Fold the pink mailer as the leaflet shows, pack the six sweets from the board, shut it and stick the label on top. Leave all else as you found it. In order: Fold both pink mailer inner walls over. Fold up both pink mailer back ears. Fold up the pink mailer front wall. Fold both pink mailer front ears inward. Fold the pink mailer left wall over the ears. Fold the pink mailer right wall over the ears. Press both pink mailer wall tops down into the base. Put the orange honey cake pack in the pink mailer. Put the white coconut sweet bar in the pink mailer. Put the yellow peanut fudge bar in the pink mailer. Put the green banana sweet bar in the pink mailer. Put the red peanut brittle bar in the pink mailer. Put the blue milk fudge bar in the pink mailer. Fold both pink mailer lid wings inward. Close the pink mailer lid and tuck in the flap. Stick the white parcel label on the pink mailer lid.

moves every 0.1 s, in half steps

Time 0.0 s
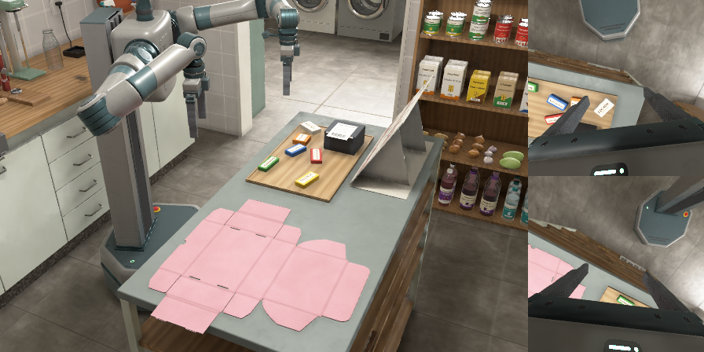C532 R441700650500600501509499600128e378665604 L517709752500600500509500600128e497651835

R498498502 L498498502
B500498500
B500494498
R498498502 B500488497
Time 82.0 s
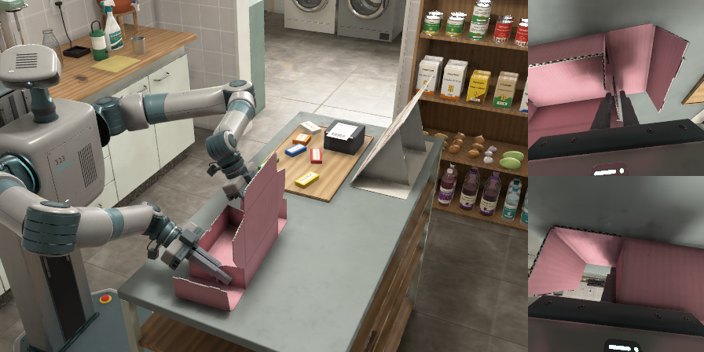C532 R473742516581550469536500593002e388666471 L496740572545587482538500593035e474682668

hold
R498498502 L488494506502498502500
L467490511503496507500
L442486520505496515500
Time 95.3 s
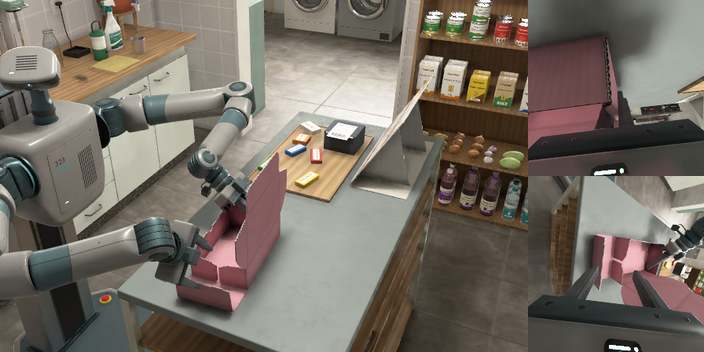C532 R458719501524576560528436571097e359680450 L499741571572564472536500593009e473684670

R501558506507502497540 L502498502
R503572513502500498513e503536497 L502496502493500505500
R507574522e512532501 L501494504
R513566534e519522506 L499492504493500503500
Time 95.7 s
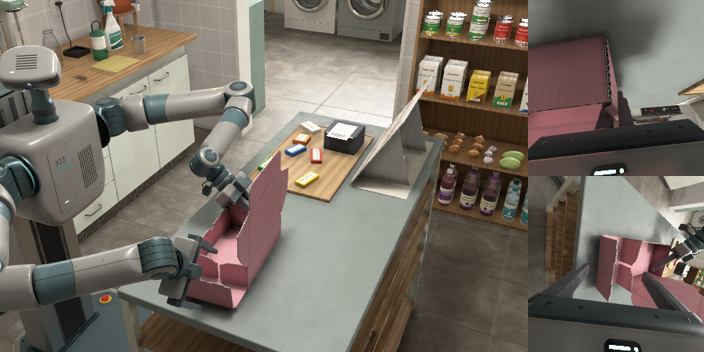C532 R459730503525575561528434570125e358685449 L499741571571565471535504593009e473685672

R515548544e528516511
R518530549
R519512553
R517504551
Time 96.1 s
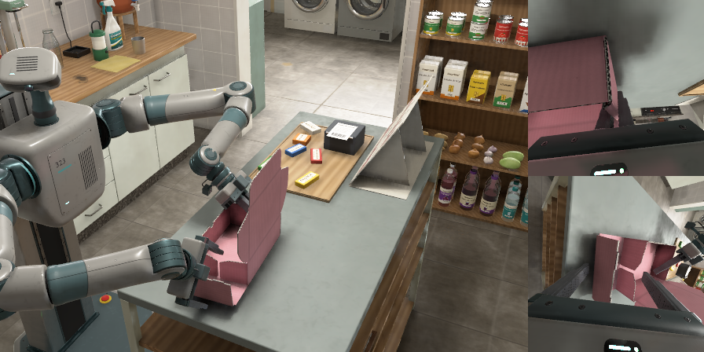C532 R462735510525575561528434570125e361687451 L499741571570564470535505593009e473685673

R511494541 L498498502500500500500
R508484528 L498500500
R504472519502500498500 L498502500502500498500
R500464516507500495500 L497504497505500497500
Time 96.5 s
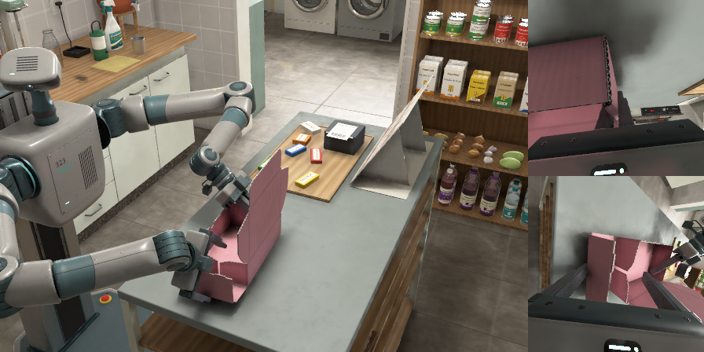C532 R463733514525575561528434570126e364686452 L499741571571564470535504593009e473685673

R499460520513500495500 L497506497507500497500
R501460525516500493500 L497506497507500497500
R502462529518500492500
R503466531518500492500 L498504500504498499500
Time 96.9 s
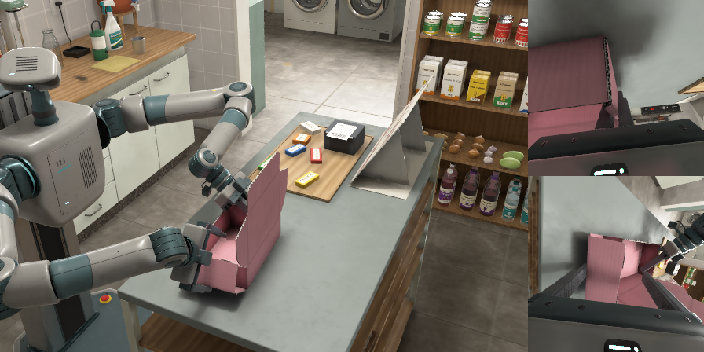C532 R463728518527569567525428565126e363687452 L499741571571564472536501593009e473685671

R501476531520500492500
R502482529520500494500
R501490521
hold
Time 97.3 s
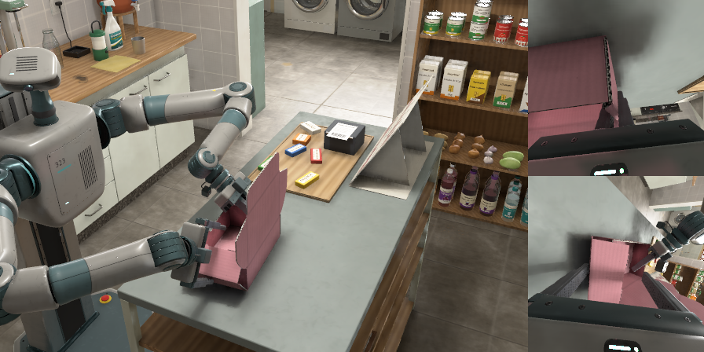C532 R464725521529563572523422558126e362690451 L499741571572564473536500593009e473685670

hold
R501498504502500498500
R499498504
hold
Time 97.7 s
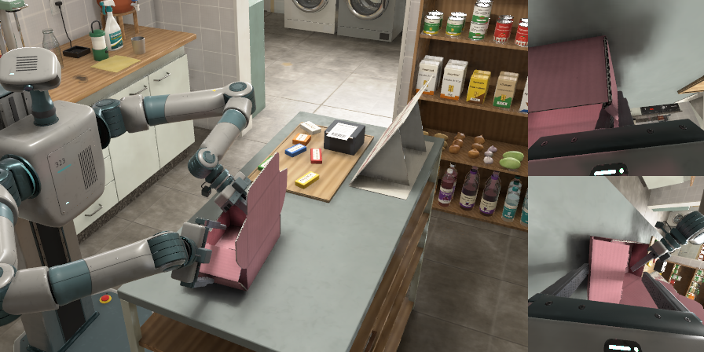C532 R464725522529562573523421557126e362691451 L499741571572564473536500593009e473685670

R499500504500500498460
R499504504500500498460
R501510504502500500460
R499512504502500500464
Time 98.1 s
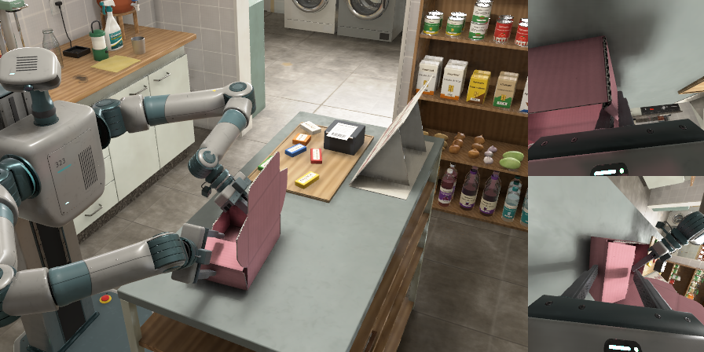C532 R464726522530561573522421557068e362691451 L499741571572564472536500593009e473685670

R499512504500500502500
R499512506487500505500e517478508
R500512508471500512500e536446521
R502512511453500518500
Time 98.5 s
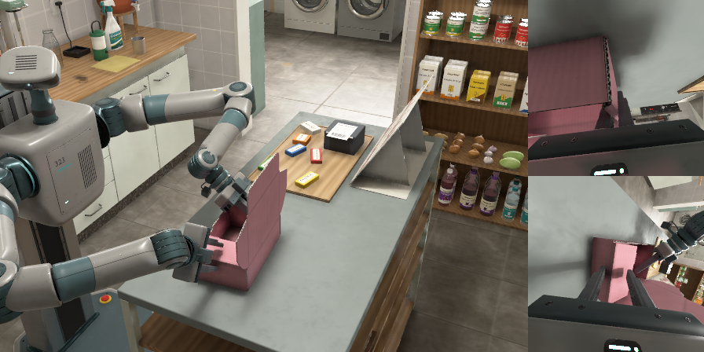C532 R464728522527568568525427563050e364689452 L499741571572564473535500594009e474684670

R502514509439500523500
R505516505429502523500
R505516503426502520500
R510518500425504514500
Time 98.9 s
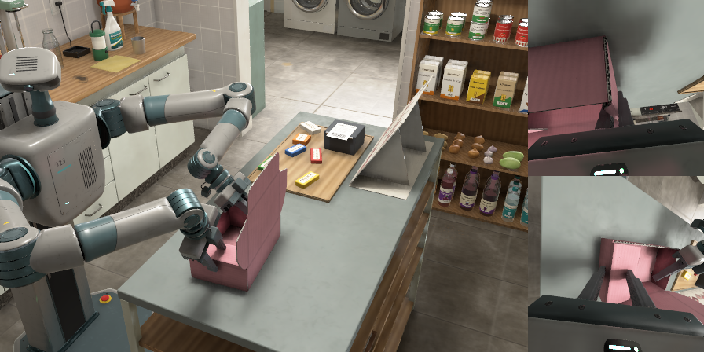C532 R464731523518590539532457584050e375674460 L499741571572564473535500594009e473685670

R515520497427506506500e574406580
R522520493431508495500
R529520490436508483500
R534522487445508473500
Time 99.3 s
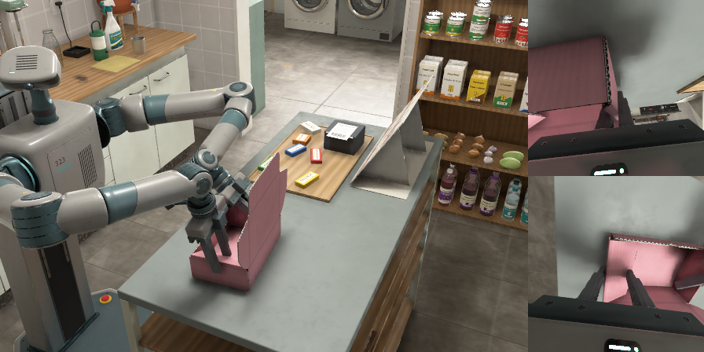C532 R467734523519598508535486593050e384660471 L499741571572564474535500594009e474684669

R538522484453506465500
R539522482461506454500
R539524480468502443500
R538522476473502437500
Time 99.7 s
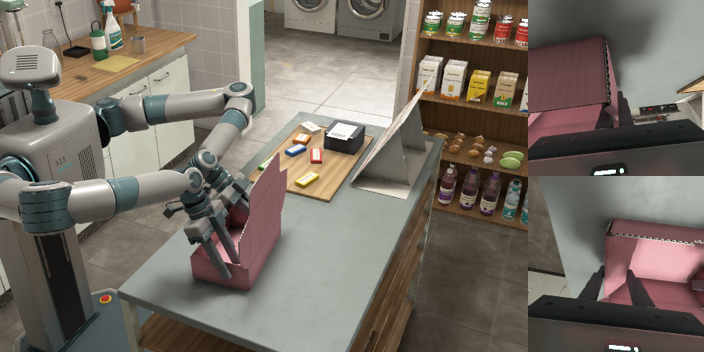C532 R474739520543588482537501593050e387656475 L499741571572564474534500594009e474684669

R532520476475500437500
R522512483484498453500
R512504492490498473500
hold
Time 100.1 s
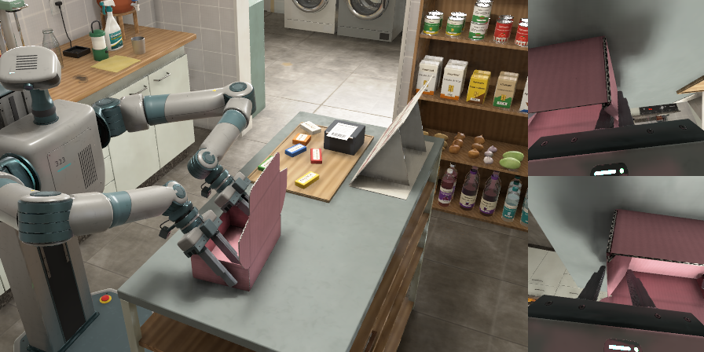C532 R478741517563574476536500593050e386660472 L499741571572564474534499594009e474684669

hold
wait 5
R498498498
hold
hold
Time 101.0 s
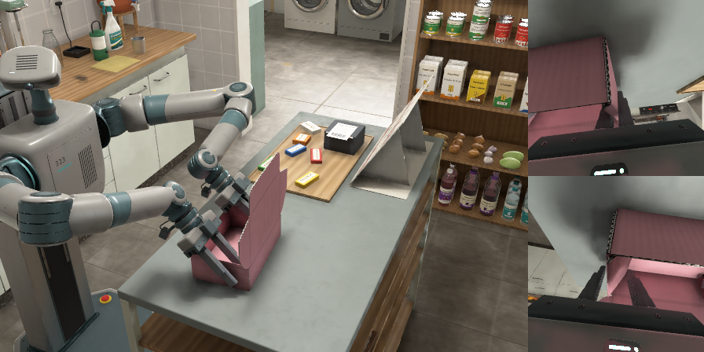C532 R478741517564573475536500593050e386660472 L499741571572564474534499594009e474684669

R497500493499500496460
R498502489498500491460
R496504483496502489478
R499504487492502488500
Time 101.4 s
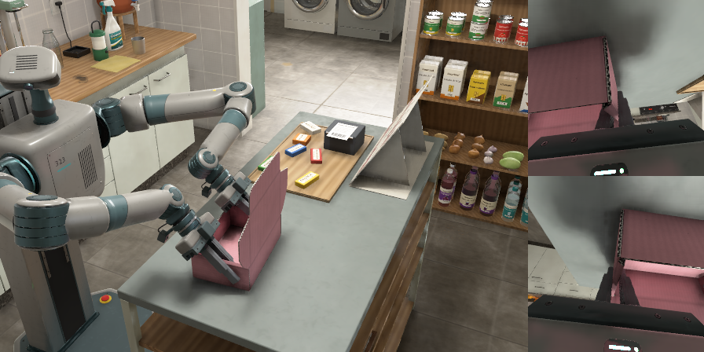C532 R478741516566571476536499593014e384662470 L499741571572564474534500594009e474684669

R498508489491502486500
R500510492491502486500
R500510492492504488500
R499510494495504493497
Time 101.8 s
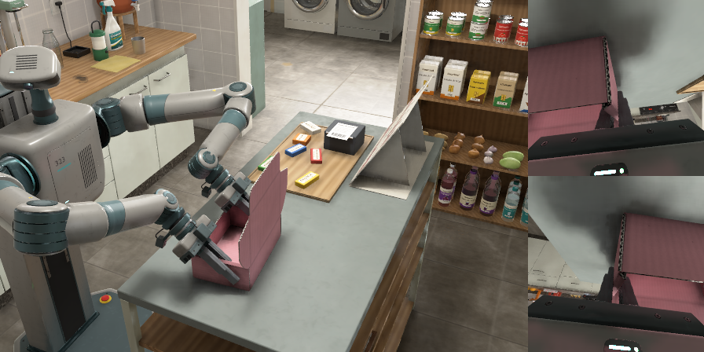C532 R477741515571565474535499594011e384664469 L499741571572564474534500594009e474684669

R499510494497504497497
hold
hold
hold
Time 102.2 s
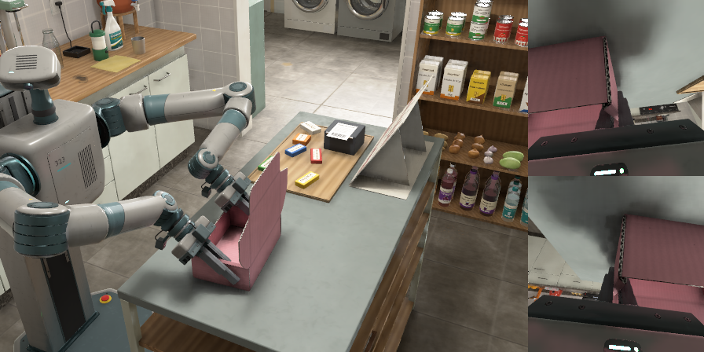C532 R477741515572564474535499594010e384665469 L499741571572564474534500594009e474684669

hold
hold
hold
hold
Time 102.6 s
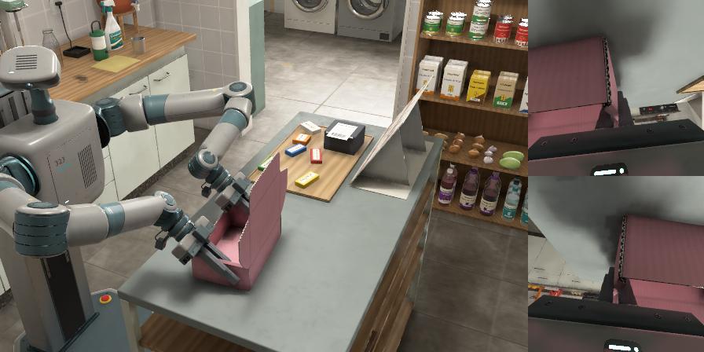C532 R477741515572564474535499594009e384665469 L499741571572564474534500594009e474684669

hold
hold
hold
hold
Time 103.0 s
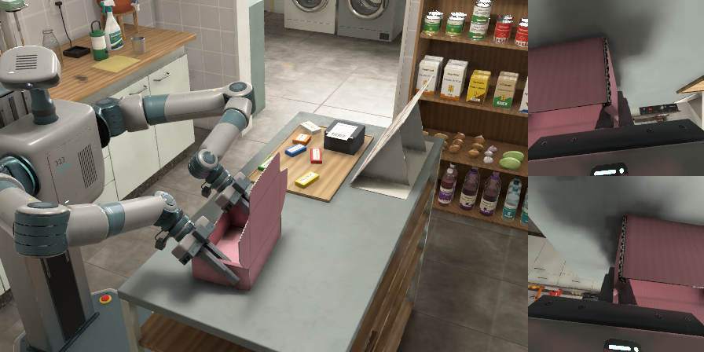C532 R477741515572564473535499594009e384665469 L499741571572564474534500594009e474684669

R499500496e508492510 L494494499
R499492496 L494486499
R501482496 L494478499
R498476498 L494470499
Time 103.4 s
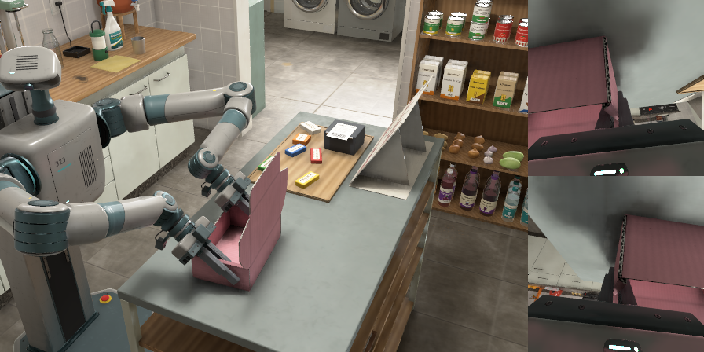C532 R478740514572564474535499594009e384663469 L499741571572564474534499594009e474684669

R489478495498508502500 L491474496498506500500
R479486493498510502500 L488482491498510500500
R472494489498514502500 L487490485500514500500
R472498489498514502500 L487492483500514500500
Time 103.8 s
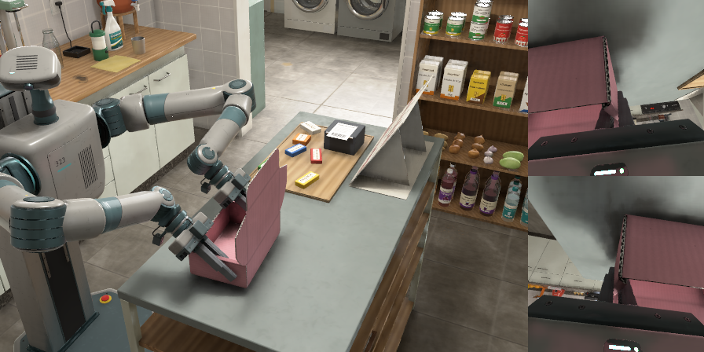C532 R475738514572564472537499593009e383661469 L499738570571564472537499593009e473682669

R477498491 L489494487
R487500493498510500500
hold
L494496499
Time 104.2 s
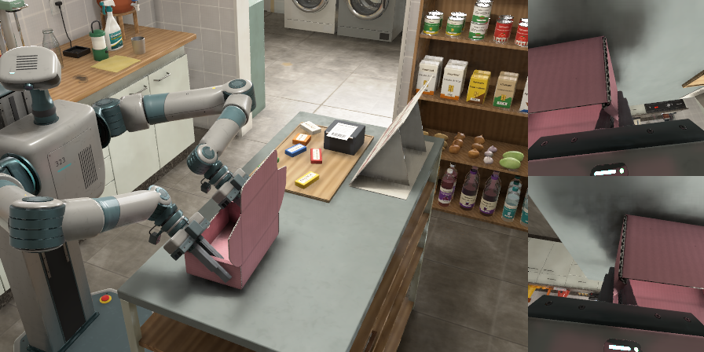C532 R473738513571564469540499591009e383661469 L498738568570564470540499592009e473682669

hold
R499498496498504502500
R498498498
hold
B501501501
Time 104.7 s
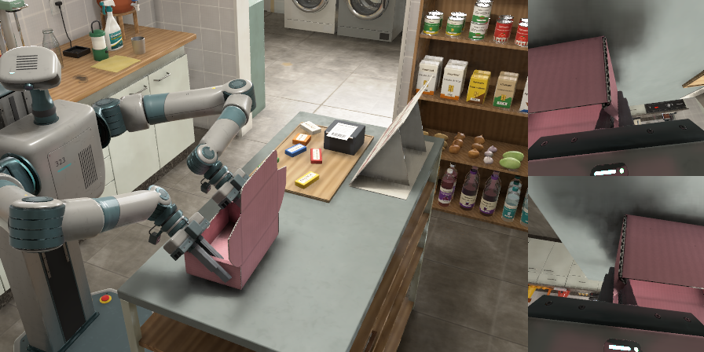C532 R473738513570564469541499591009e383661469 L498738568570565470540499592009e473682669

B508506507
B520515517
B531524527
B536528531
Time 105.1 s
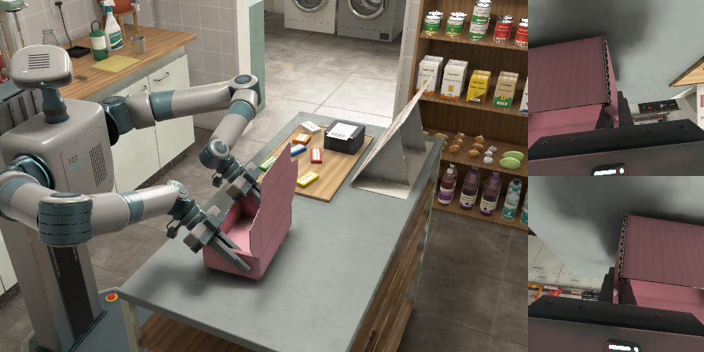C532 R488738524572564473535499593009e397661474 L510738580572564474535499594009e479682677

B533526528
B522517519
hold
hold
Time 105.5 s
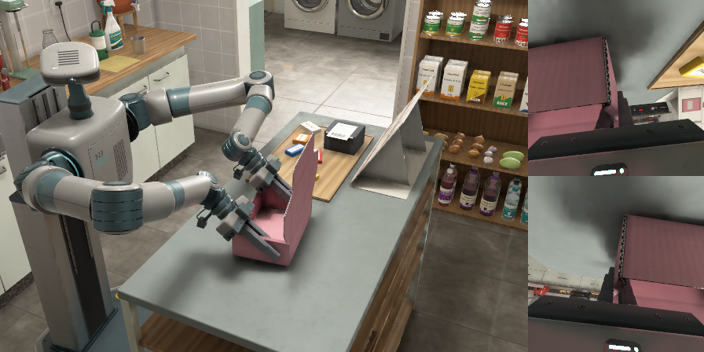C532 R502738535573564476531500595009e417661481 L522738592573565477531499595009e487682690

hold
hold
hold
hold
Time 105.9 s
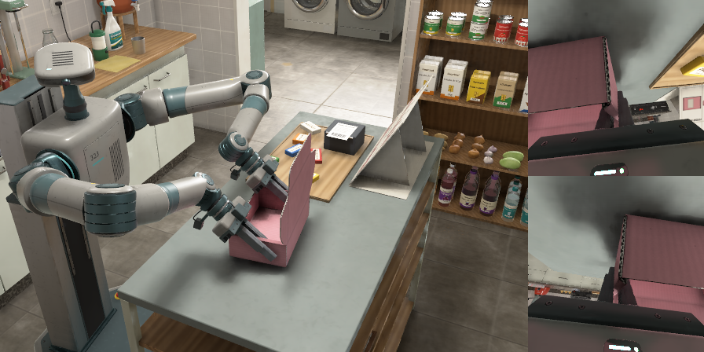C532 R501738534573564476531499595009e416661481 L521738591573565477531499595009e486682689

hold
hold
hold
hold
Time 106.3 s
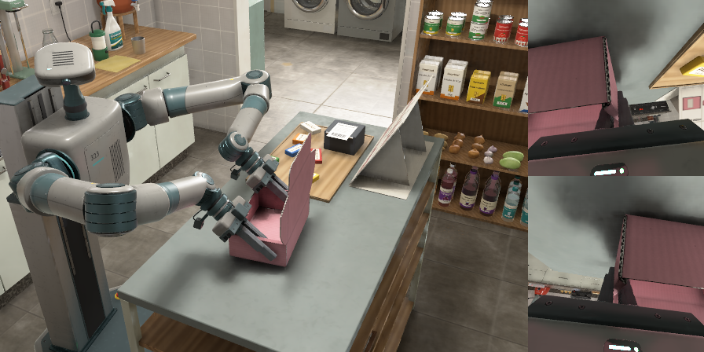C532 R501738534573564476531499595009e416661481 L521738591573564477531499595009e487682689

hold
R507510497500500500500 L504510499500500500500
R515522495 L509522496498500500500
R516528493498500502500 L509528496
R511526496 L505524497
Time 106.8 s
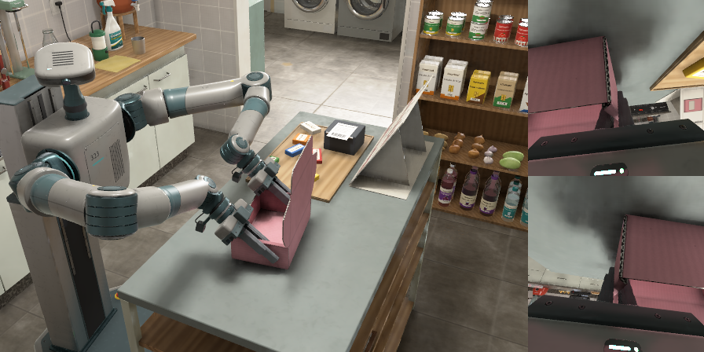C532 R503740533573564477530499595009e417663481 L522740590573564477530499595009e487684688

L500514500
hold
R498508500500502500500
hold
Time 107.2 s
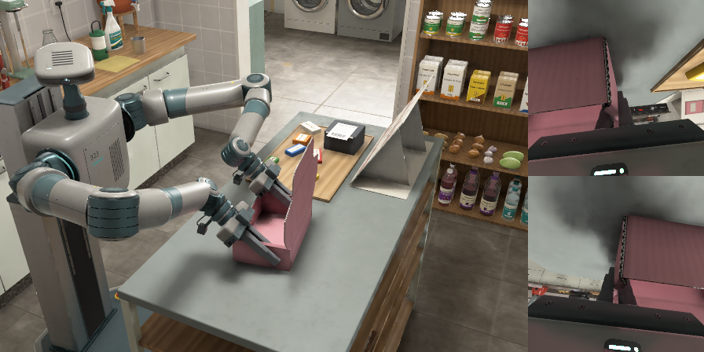C532 R504741533573564477530500595009e417664481 L523742590573564477530499595009e487685688

hold
hold
R509514498497502495500 L505512497499502496500
R518520494496500491500 L511518496496500491500
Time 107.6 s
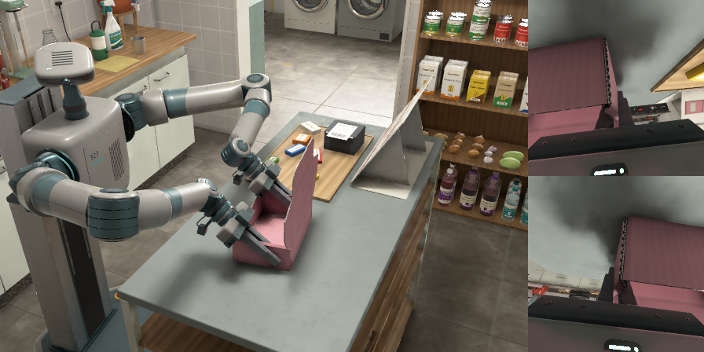C532 R504741533574563477530500595009e418664481 L523742590574563477530499595009e487685688

R520524494495500487500 L513524495495500487500
R516526493493500484500 L511526496493500484500
R509524496494502482500 L505526497494502482500
R504522499496502483500 L500524498494502482500
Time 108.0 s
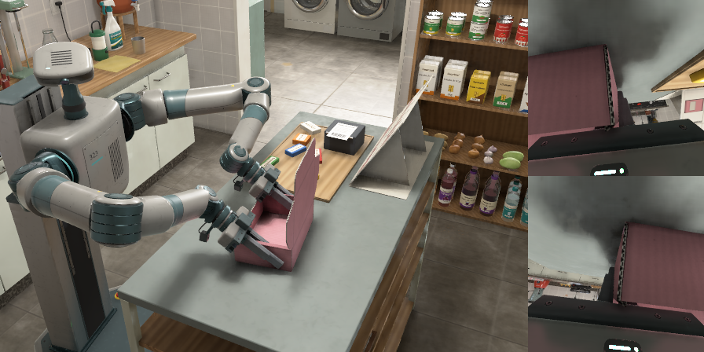C532 R506743532578557476530500595009e419668481 L524743590578557476530500596009e487688688

R502522500495502485500
hold
R502522500495500487500
hold
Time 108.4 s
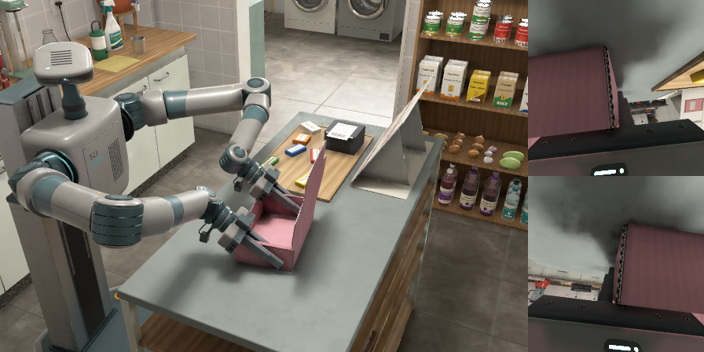C532 R506743532579556475530499595009e419669481 L525743590579557476530500596009e487689688

hold
hold
hold
hold
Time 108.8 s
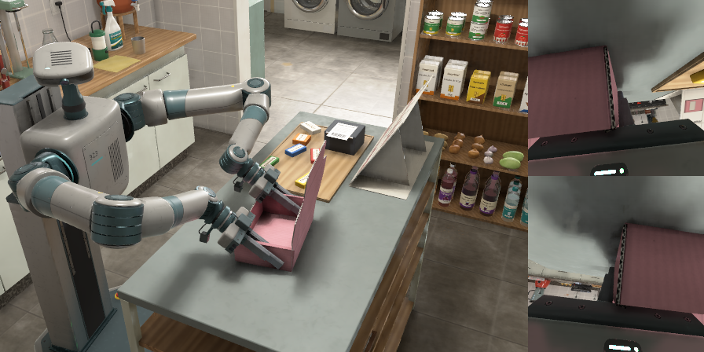C532 R506743532579556475530499595009e419669481 L525743590579557476529500596009e487689688

R502522500493500484504 L500524500495502485504
R502524500 L500526500496502483500
R500528498492500482500 L500528502
R501530496492502480500 L502532502494500480500
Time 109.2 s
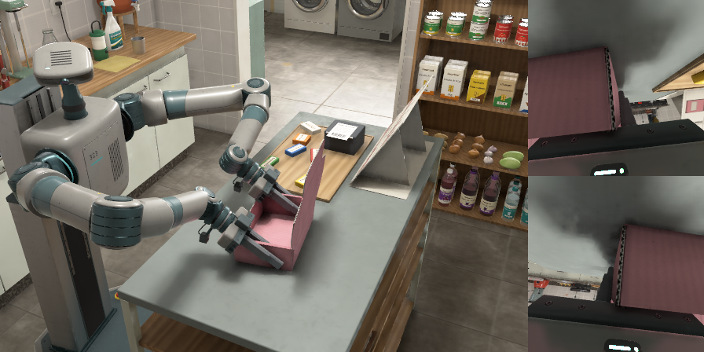C532 R506743533579556476529499596013e419669481 L524743589579556474530501595014e487689688

hold
R501530494491502484500 L503532505
R501524494492502490500 L503526505500498490500
R501516494494502499500 L503518505503498497500
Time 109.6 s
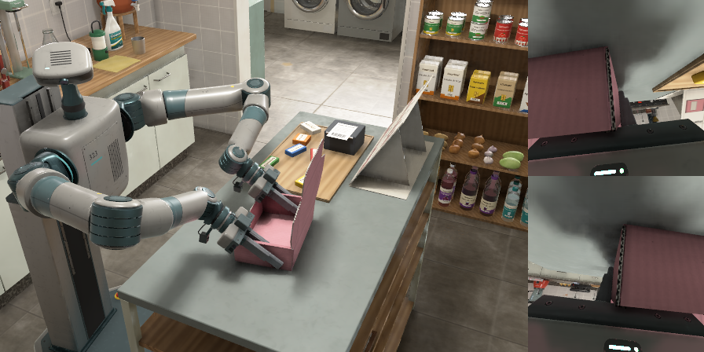C532 R506743533579557477529498596014e419670480 L524743589578557475530501595014e487690688

R499504496497502505500 L499508506505500505500
R499492496498502508500 L497494505505500507500
R500488498499502504500 L499488504
Re499486504 L500486502500500500500
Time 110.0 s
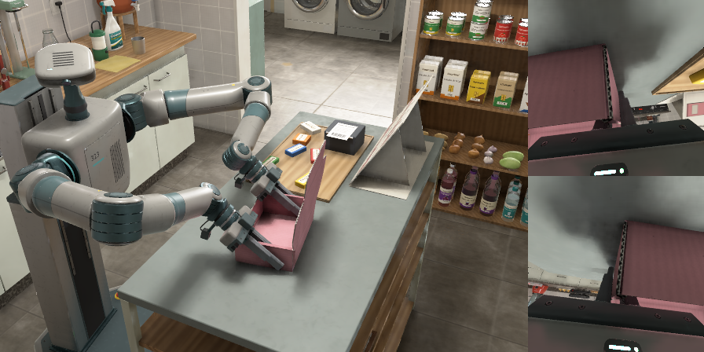C532 R506744532575562476530500595013e418667481 L524744590574563477530500595013e487687688

R495490503500500498500
L496494501
hold
R498500500
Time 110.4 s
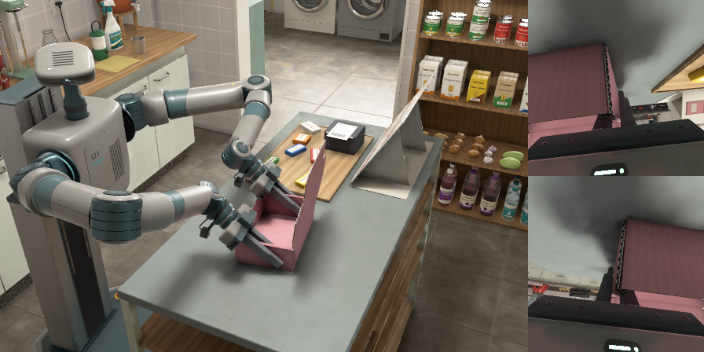C532 R506742532575562476530500595013e418666481 L524743590575562476530500595013e487686689

hold
hold
L498500502
R498500502
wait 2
R498500500500500500540 L498500500500500500540
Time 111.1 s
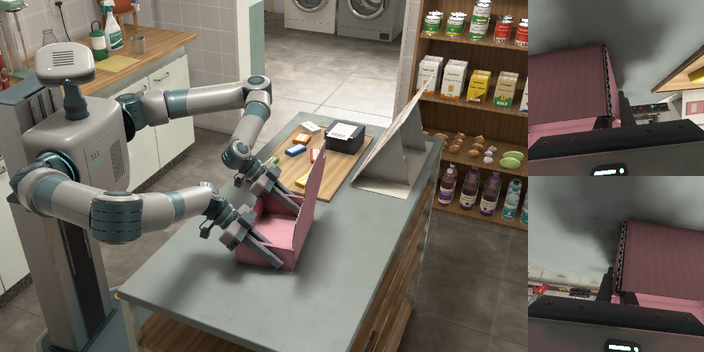C532 R506743532575562476530500595013e418666481 L524743590575562476530500595013e487687689

R498500500500500500540 L498500500500500500540
R498500500500500500540 L498500500500500500540
R498500500500500500540 L498500500500500500526
R498498502500500500540
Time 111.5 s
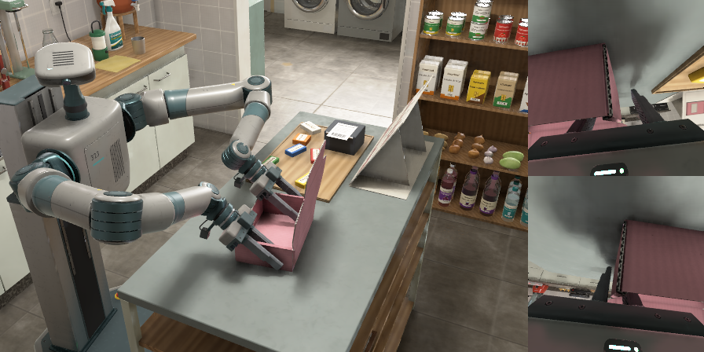C532 R506743532575562476530500595037e418666481 L524743590575562476530500595075e487687688

R498498502500500500538
L498498502
hold
hold
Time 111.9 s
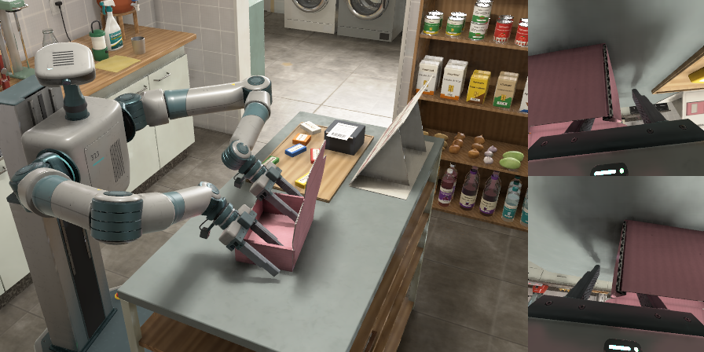C532 R506743532575562476530500595075e418666481 L524743590575562476530500595075e487687688

hold
R496492501500500502500 L496492501502500502500
R489482504503500507500 L489480504503500507500
R476462505506500518500 L478460507506500518500
R459440509509500531500 L462438512509500531500
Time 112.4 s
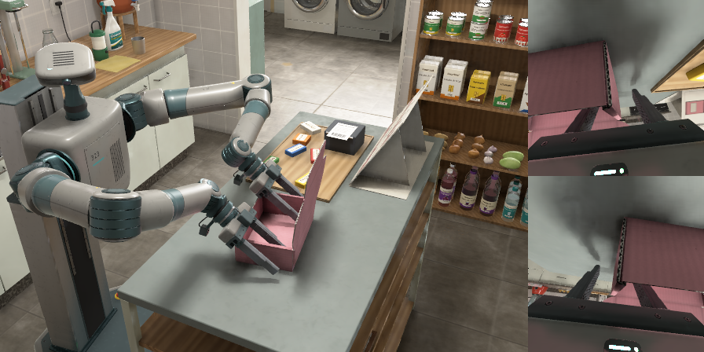C532 R505741533573564477530500595075e417664481 L523741590573565477530500595075e487684689

R446420512513500542500 L449420515513500542500
R438410519515500551500 L437410516515500551500
R440414521516500549500e464418514 L437414515516500549500
R450428522515500540500e474438515 L446428510513500542500
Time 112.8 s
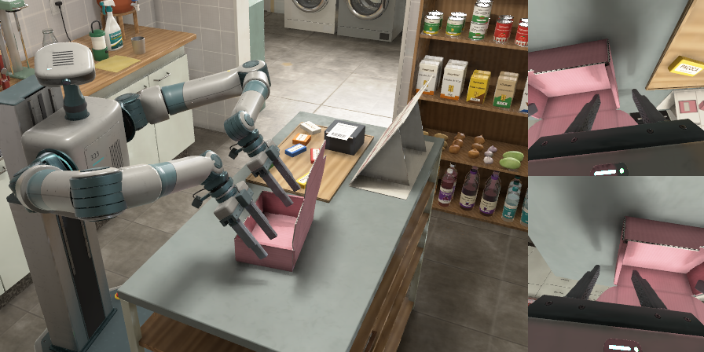C532 R496728534556581482531501595075e411650482 L515728593556581483530500595075e485672689

R465450517512500529500 L463450508510500529500
R481472510 L478472505
hold
hold
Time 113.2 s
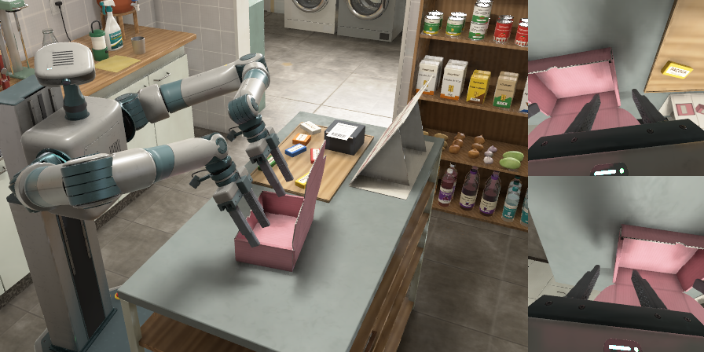C532 R492722536545588486530500595075e408645483 L510722594545588486530500595075e484666688

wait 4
R498498500
hold
hold
R498494500 L498494500
R498484502e502490500 L498486500e500486500
